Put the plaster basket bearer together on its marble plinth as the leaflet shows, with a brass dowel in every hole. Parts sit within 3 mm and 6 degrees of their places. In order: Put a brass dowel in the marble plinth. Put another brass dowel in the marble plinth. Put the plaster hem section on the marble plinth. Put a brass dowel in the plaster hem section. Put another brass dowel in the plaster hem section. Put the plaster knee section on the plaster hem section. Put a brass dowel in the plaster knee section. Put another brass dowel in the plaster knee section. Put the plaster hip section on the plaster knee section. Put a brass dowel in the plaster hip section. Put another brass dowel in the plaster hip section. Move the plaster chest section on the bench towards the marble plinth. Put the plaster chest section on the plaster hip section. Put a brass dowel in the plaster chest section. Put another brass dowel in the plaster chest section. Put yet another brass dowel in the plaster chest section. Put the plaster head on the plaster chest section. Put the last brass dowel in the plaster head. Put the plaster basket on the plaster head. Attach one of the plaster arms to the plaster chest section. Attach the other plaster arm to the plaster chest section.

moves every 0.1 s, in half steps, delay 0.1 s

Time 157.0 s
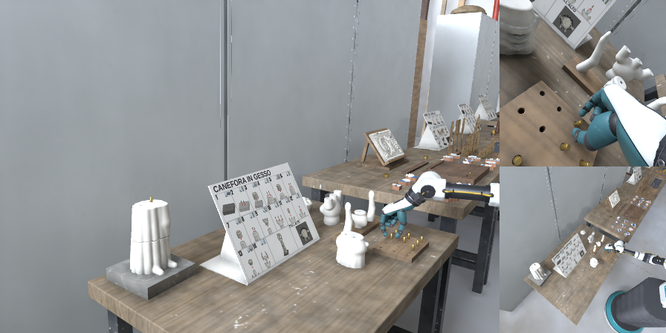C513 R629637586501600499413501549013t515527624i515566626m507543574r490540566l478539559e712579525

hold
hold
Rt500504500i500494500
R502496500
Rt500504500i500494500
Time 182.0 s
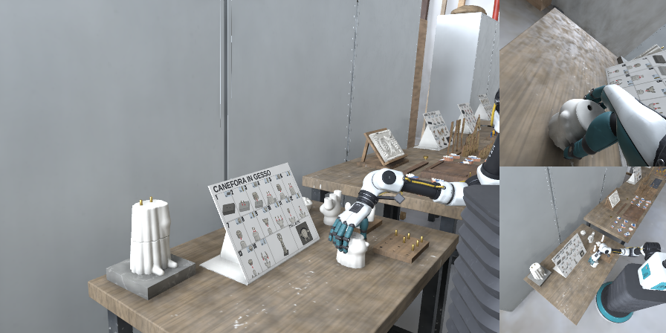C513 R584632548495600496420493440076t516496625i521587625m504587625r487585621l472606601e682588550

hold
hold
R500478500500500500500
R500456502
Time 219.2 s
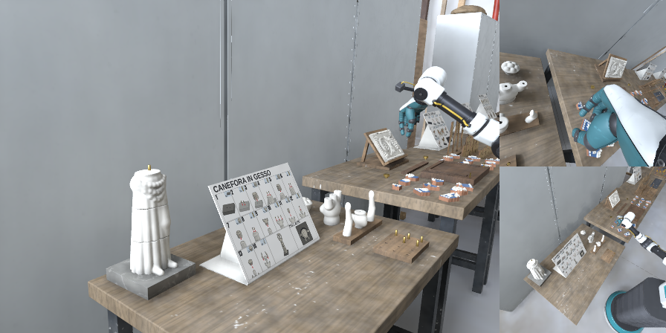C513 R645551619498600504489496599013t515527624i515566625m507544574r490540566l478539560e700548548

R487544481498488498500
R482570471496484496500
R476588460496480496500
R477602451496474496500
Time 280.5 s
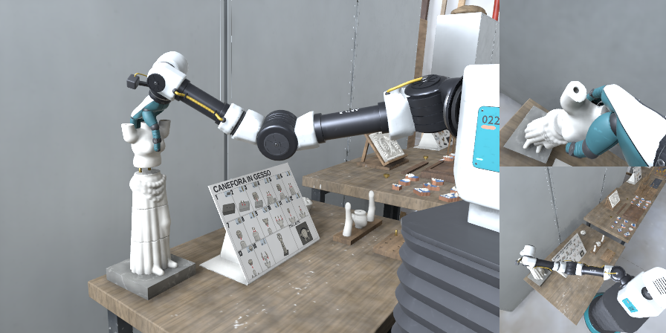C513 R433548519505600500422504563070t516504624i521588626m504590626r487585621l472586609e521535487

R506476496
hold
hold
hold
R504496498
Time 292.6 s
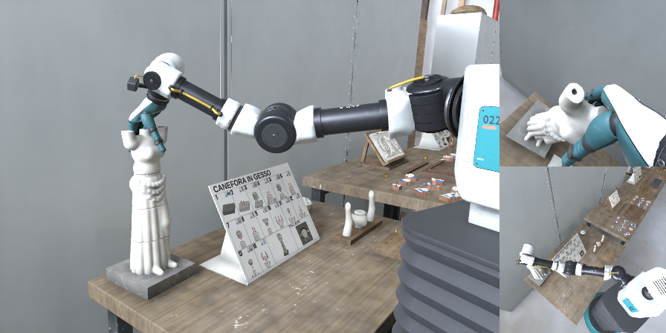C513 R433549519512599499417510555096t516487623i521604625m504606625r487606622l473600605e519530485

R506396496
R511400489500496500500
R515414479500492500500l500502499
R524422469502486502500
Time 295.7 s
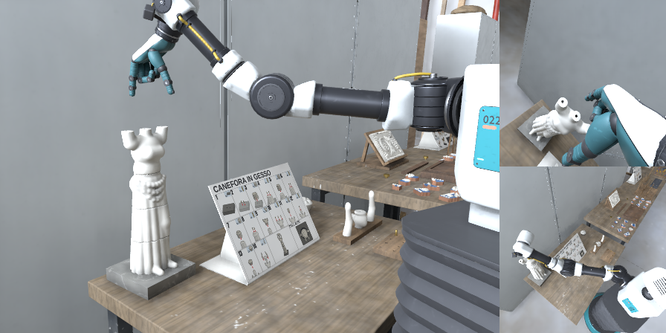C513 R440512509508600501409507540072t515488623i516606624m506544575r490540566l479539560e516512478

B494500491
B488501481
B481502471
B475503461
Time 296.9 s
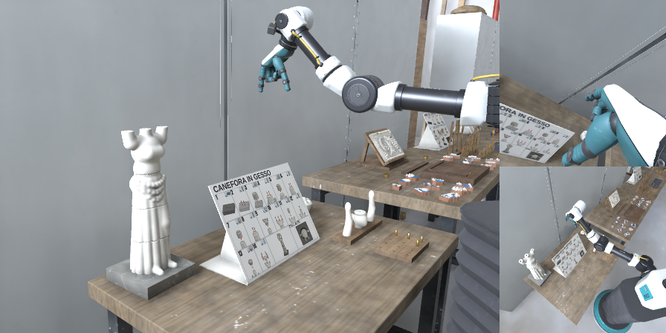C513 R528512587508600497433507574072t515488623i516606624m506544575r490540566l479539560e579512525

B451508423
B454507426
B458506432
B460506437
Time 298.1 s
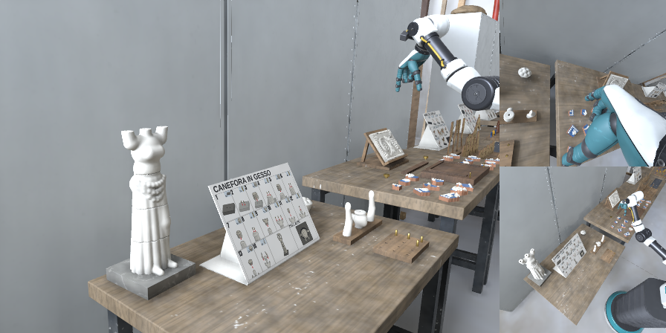C513 R644512621505600494471507595072t515488623i516606624m506544575r490540566l479539560e669511544

hold
hold
hold
hold
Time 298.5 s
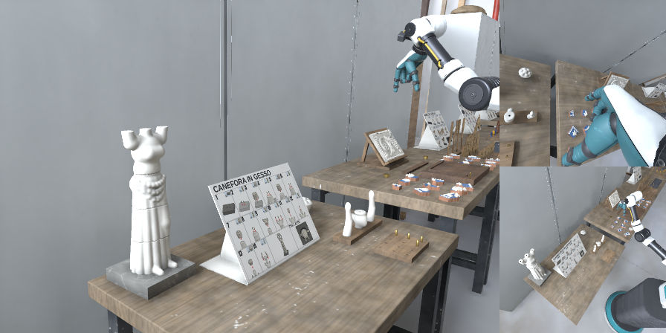C513 R643512622506600494471507595072t515488623i516606624m506544575r490540566l479539560e669512544

hold
R498498496
hold
hold
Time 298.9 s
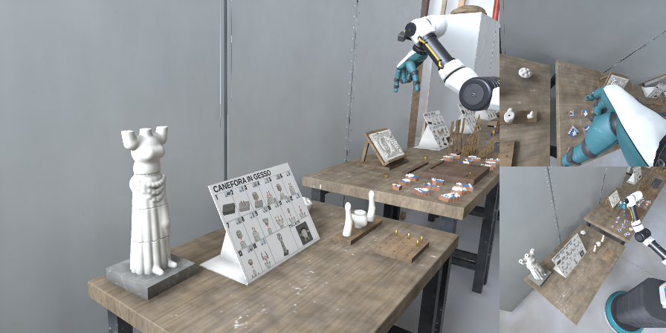C513 R642512622506600494471507595072t515488623i516606624m506544575r490540566l479539560e669512544

R498518496t499506502i499494502
R490544495498500498500t499518502i499483502
R484570495t500516501
R480582493498498498500i500489500
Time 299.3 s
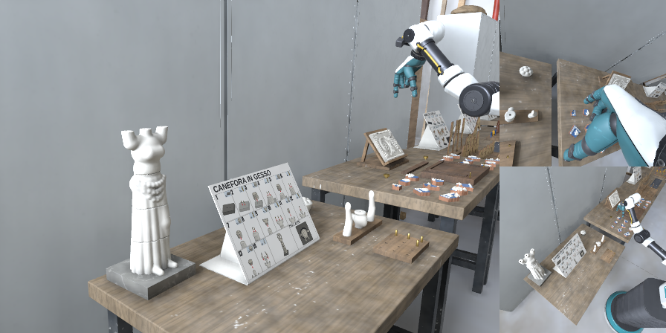C513 R641518622507600493471508595055t515499625i515594626m506544575r490540566l479539560e669515544

R483590491498498498500t500508499i500492499
R485590489498496498500t500513500i501490500
R487590489498496498500t500514500i500489500
R487592487500494498500t500512500i500488500
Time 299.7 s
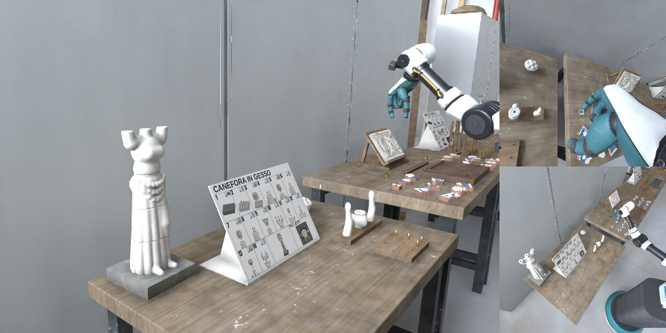C513 R637538620509599492469510595035t515513624i515581626m506544575r490540566l479539560e673531544

R487590485502492500500t500509500i500488500
R487592485502492500500t500508500i500494500
R489590483502490502500t500502500i500494500
R489592479502488502500t500503500
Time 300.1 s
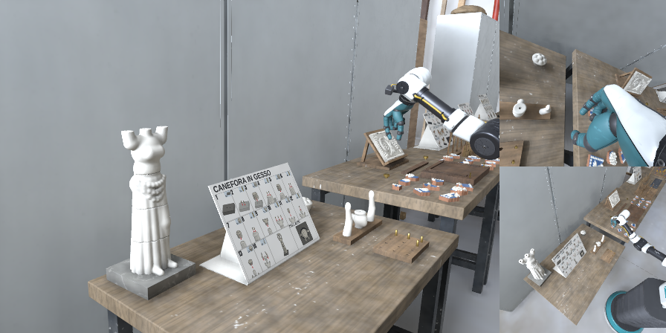C513 R634557618510599494464509593018t515524624i515570626m506544575r490540566l479539560e681544543

R493592478502488502500t500502499i500495499
R493592476500488504500t501511498i502488497m500500497r500501498l500501498
R496592474500488504500t500503499i500496499m500500499r500501500l500500499
R500590472500488504500t501507498i501493498m500500498r500500498l500500498
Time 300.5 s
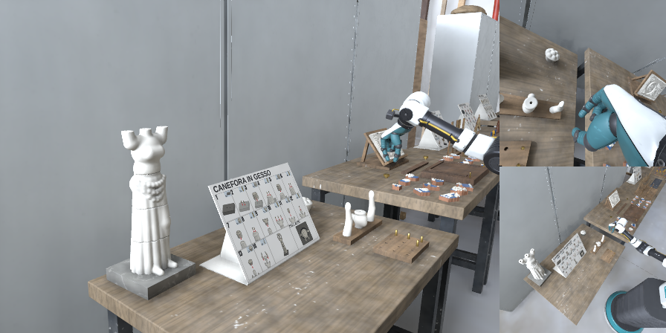C513 R632577614509600495456508590007t515530623i516561624m506544573r490540565l479539559e690556541

R502590470500486504500t500496501i499507501m500500502r500500501l500500501
R504588468500486506500t499496501
R506590464502486506500i499506502
R508588462502486506500i499502501
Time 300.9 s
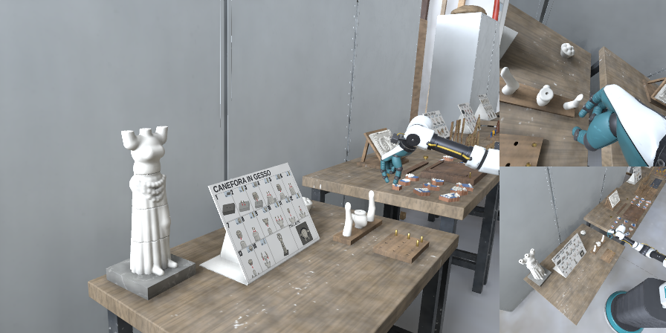C513 R632596608506600496448507585011t515528624i516565625m506544574r490540566l478539559e701564538

R511586459502486506500
R513584457504486506500
R513586457504488506500
R513584459504488506500
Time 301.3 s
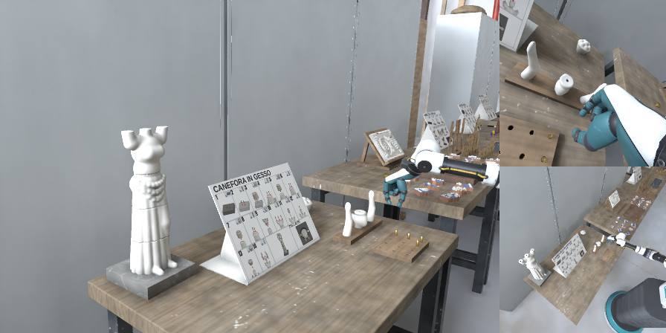C513 R634613601503600498440503580013t515527624i515566625m506544575r490541566l478539560e711570533

R512580469502492504500
R509578477502494502500
R505566488
R502548494
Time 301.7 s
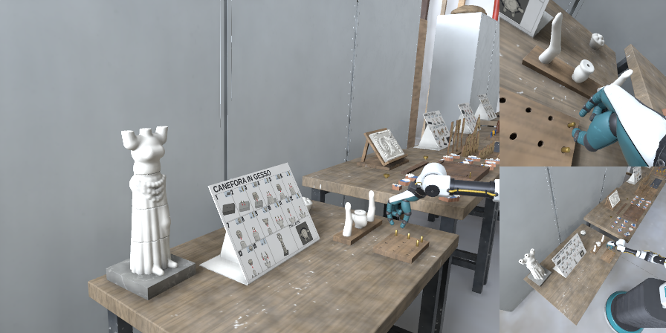C513 R636630595500600500435500576013t515527624i515566625m506544575r490541566l478539560e716577527

R500524498
R500506498
hold
hold
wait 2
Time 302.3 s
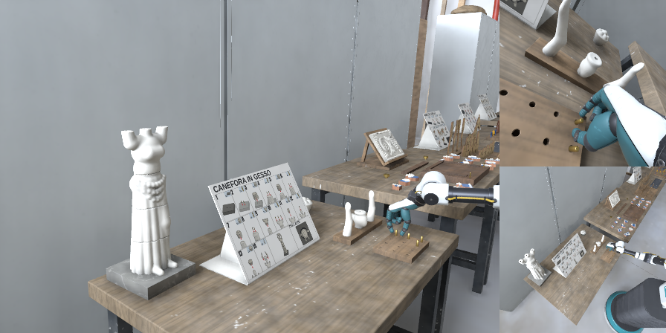C513 R636637595500600500435500576013t515527624i515566625m506544575r490541566l478539560e714579524

R498496502
hold
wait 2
R500496500t500504500i500495500
hold
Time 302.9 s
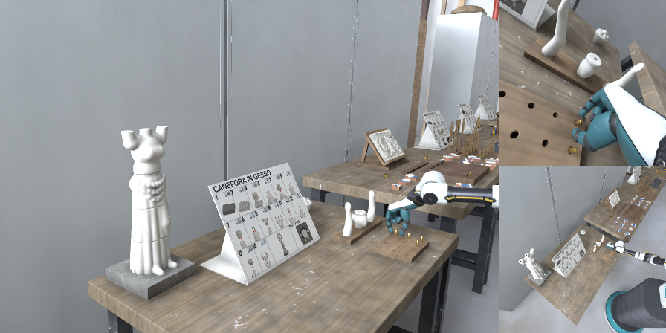C513 R636637595500600500435500576013t515527624i515566625m506544575r490541566l478539560e713579524

Rt500504500i500495500
R502496498t500503500i501494500
Rt500503500i501495500
Rt500503500i501494500
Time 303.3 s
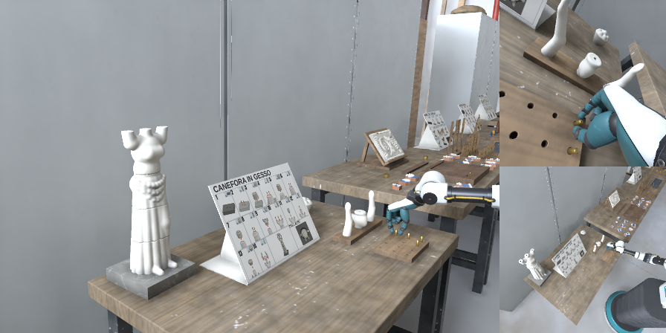C513 R636637595500600500435500576006t515532624i515560626m506544575r490541566l478539560e713579524

Rt500503500i500494500
Rt500503501i500494500
Rt500504500i500497499
Rt500503499i501495498m500500499
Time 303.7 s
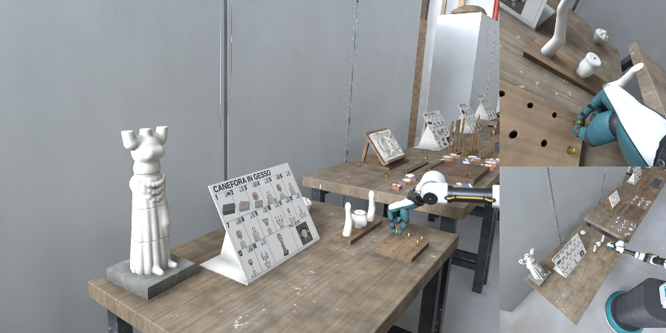C513 R636637595500600500435500576000t515534624i516555626m506544575r490541566l478539560e713579524

Rt501507497i502492497m500500497r500500497l501500498
Rt502511496i502491496
Ri501493497m500500497r500500497l501500497
Rm500500497r500500497l501500497
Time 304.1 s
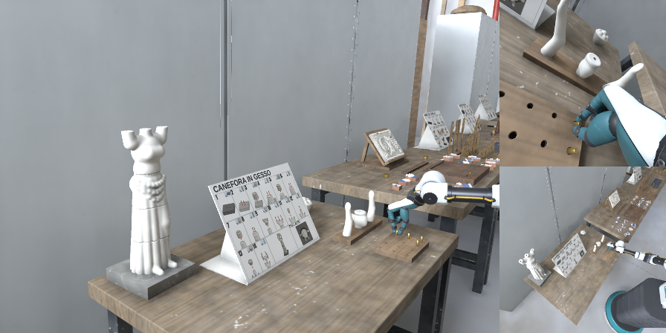C513 R636637596500600500435500576000t515533625i517551625m506544573r490541565l479539559e713579524

Rt502511497m500500497r500500497
hold
Ri501494497m500500497r500500497l500500498
hold
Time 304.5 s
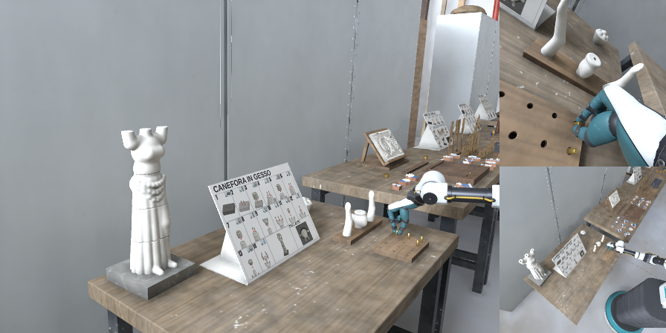C513 R636637596500600500435500576000t515533625i517551625m506544569r490540561l479539555e713579524

hold
Ri501494497m500500497r500501498l500501498
hold
hold
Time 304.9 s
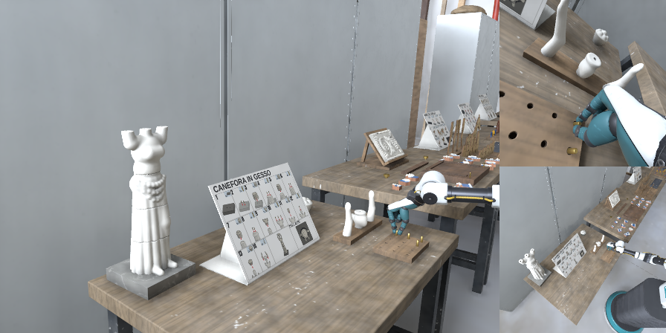C513 R636637596500600500435500576000t515533625i517551625m507544565r490541558l479540553e713579524

R502480496i501494497m500501498r499501499l500501499
R500462496
R498442494
R493428488498500500500i501495498r500501499l500501499
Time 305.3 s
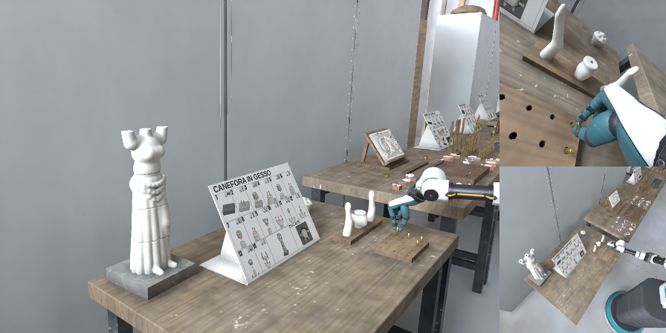C513 R636633595500600500435500576000t515533625i517551625m507545563r490542557l478541552e714578525

R485406475498498500500
R478388463
R479376453498498498500
R481372449
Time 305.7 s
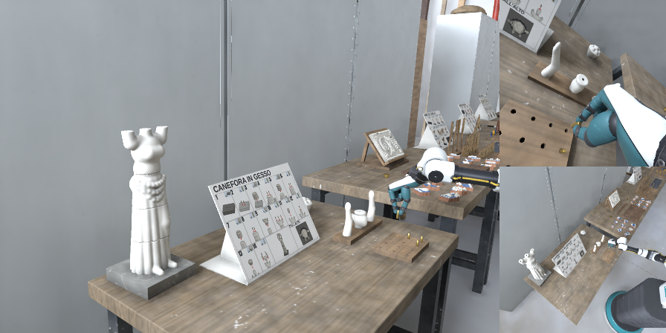C513 R634617591500600500434500575000t515533625i517551625m507545563r490542556l478542551e719573530

R485376447
R487384449500500500500
R491404457500502502500
R494426468
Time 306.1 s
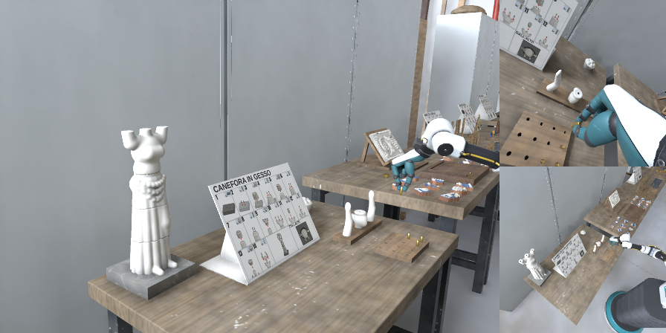C513 R630590580500600500434500575000t515533625i517551625m507545563r490542556l478542551e720566537

R497458480
R498482492500500500500
hold
hold
B502500502
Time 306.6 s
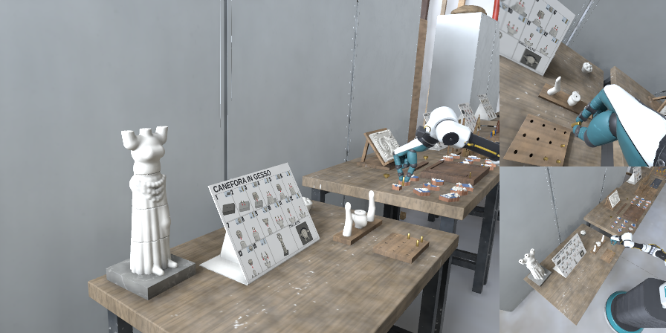C513 R630583577500600500435500576000t515533625i517551625m507545563r490542556l478542551e720563539

B506499509
Rt503512496i501496498r500501500 B512499520
B519499531
B526499540
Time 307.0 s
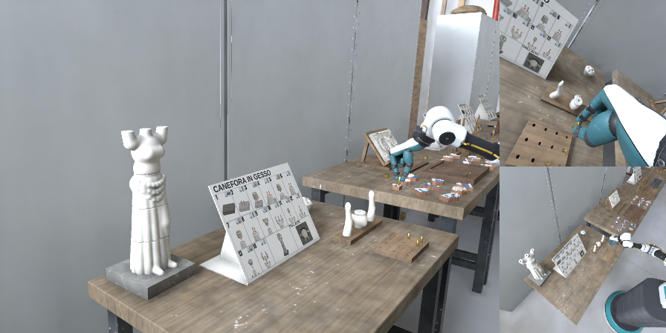C513 R624582575499600500432500574000t515533625i517551625m507545563r490543556l478542551e714563541

B532498550
B537498558
B541499564
B544499569
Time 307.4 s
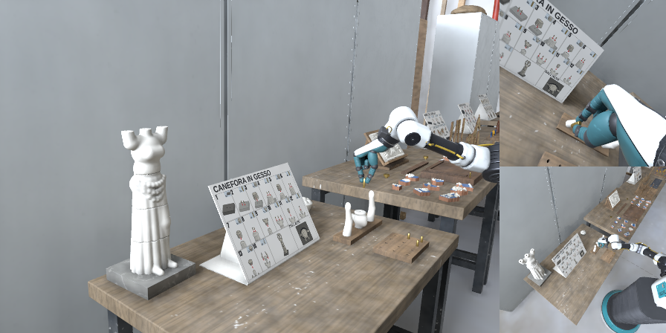C513 R590583567500600500422500563000t516533624i517551625m507545563r490543556l478542551e684563546

B547499575
B548499577
B550499579
B550499579
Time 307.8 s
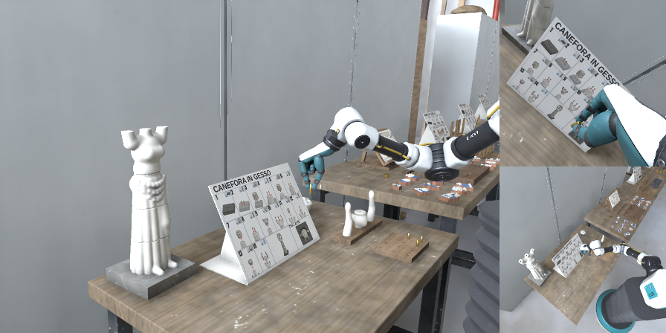C513 R542583546500600500410500544000t516533624i517551625m507545563r490543556l478542551e639563546

B548499576
B546499573
R504494496 B543499569
B539499564
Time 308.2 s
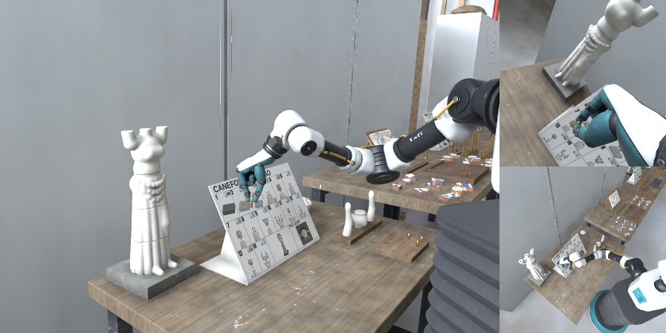C513 R498583512500600500402500522000t516533624i517551625m507545563r490543556l478542551e593563535

B534499555
B531499548
B525498539
B518498529
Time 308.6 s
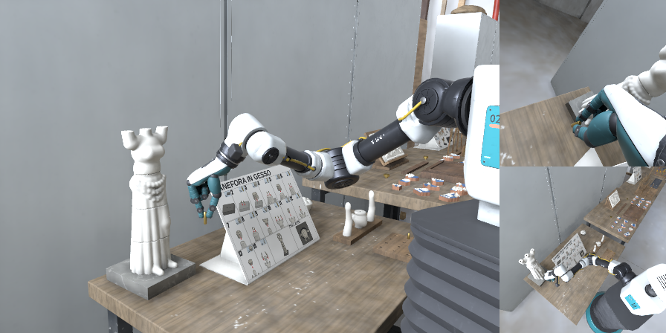C513 R472583480500600500400500505000t516533624i517551625m507545563r490543556l478542551e561563520

B511499518
B505500508
hold
hold
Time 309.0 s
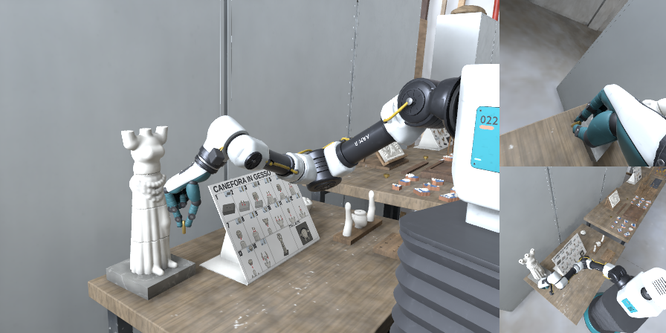C513 R464583468500600500400500499000t516533624i517551625m507545563r490543556l478542551e551562514

hold
hold
R485480513502504498500
R470456530504510498500
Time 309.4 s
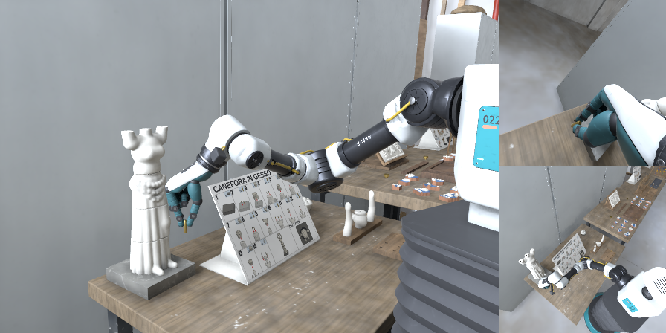C513 R465583468500600500400500499000t516533624i517551625m507545563r490543556l478542551e551563513

R459430548506516496500
R454414559506520494500
R452402569504524494500
R455396573502524496500
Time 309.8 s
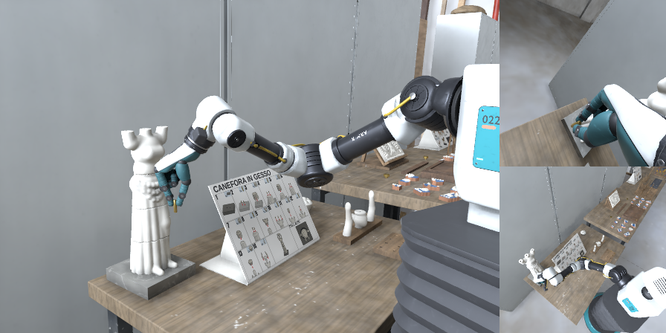C513 R457571478503600503400503509000t516533624i517551625m507545563r490543556l478542551e543558509

R461390578502524498500
R469390582502524498500
R475390587500524498500
R480396591500522500500
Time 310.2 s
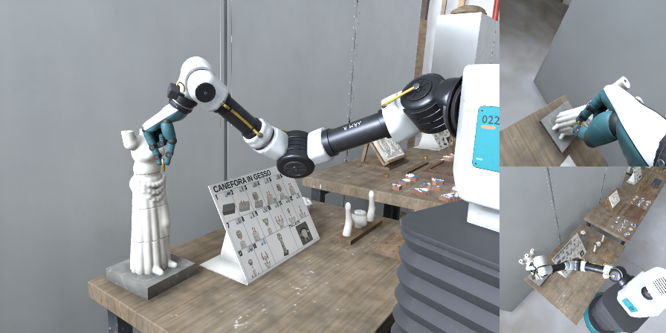C513 R449552491506600503403505524000t516533624i517551625m507545563r490543556l478542551e531548501

R484404597500522504500
R485412607500520506500
R485428609500518508500
R485444607501516510500
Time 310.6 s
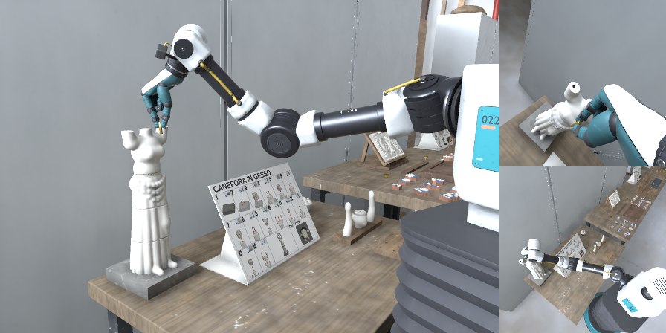C513 R444532511506600500408506539000t516534624i517551625m507545563r490543556l478542551e523533496

R491468588504512508500
R496488568504510506500
R500510538
R501524516
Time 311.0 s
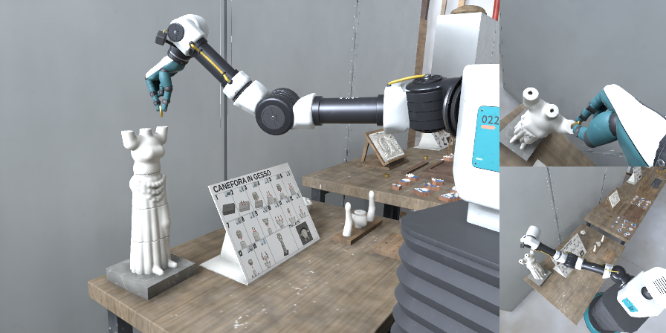C513 R440523532501600499412502548000t516534624i517551625m507545563r490543556l478542551e521521496

R502520502
R504506500502500502500
hold
hold
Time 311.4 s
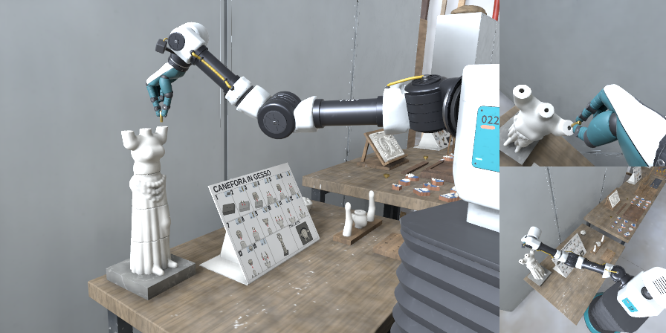C513 R440527535500600500413500549000t516534624i517551625m507545563r490543556l478542551e522524499

hold
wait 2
R506496498
hold
hold
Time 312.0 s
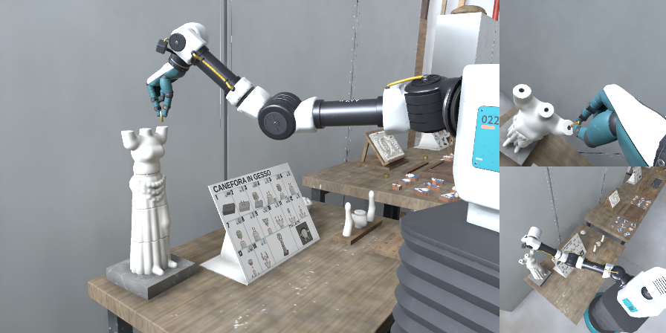C513 R440527535500600500413500549000t516534624i517551626m507545563r490543556l478542551e522525499

hold
R506500498
R506504498
R506508498
R506508498
